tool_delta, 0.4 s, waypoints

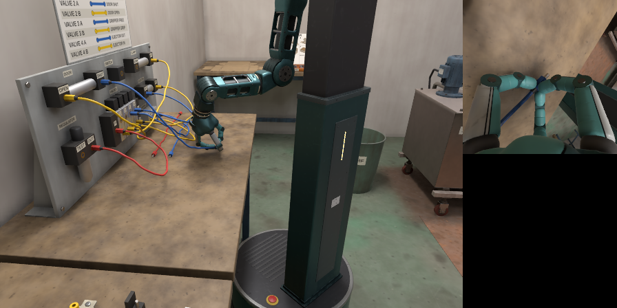R -56 468 1083, 38 90 23, 92 -35 -16, 8, tips 0 -15 136, 6 3 130, -13 8 136. Base. Camera 1290, -1 42 91, 100 2 0

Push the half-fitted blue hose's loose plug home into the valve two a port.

R505507484500500500492t500507495i499500501m510493492 B500500500
